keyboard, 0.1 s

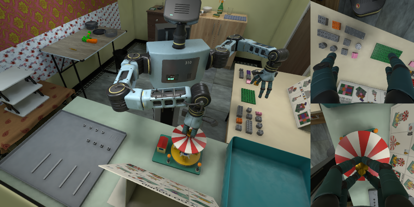R 160 595 439, 0 100 0, -49 0 -87, 0, tips 19 -9 129, 19 5 131, -19 7 131, -19 -6 131. L 638 616 785, 0 100 1, 6 -1 100, 112, tips 19 66 131, 19 -66 131, -19 -66 131, -19 66 131. Base. Camera 1575, 0 69 73, 100 -1 0

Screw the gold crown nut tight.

R> e12
